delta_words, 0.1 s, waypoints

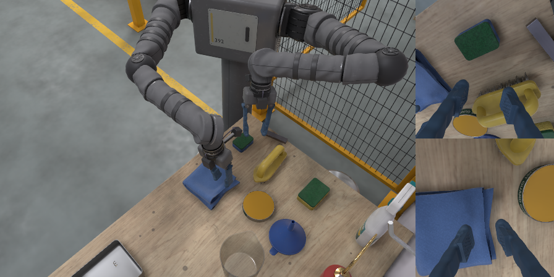R 2 1004 545, 15 99 -7, 76 -16 -63, 31. L 117 965 705, -6 95 -30, 99 9 9, 44. Camera 1086, -4 82 57, 100 5 0

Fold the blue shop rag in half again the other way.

R right 12 down 10 away 10 tipnear 1 cw 1 tipleft 2 L right 25 down 2 away 20 tipaway 5 ccw 14 tipleft 1 open 1
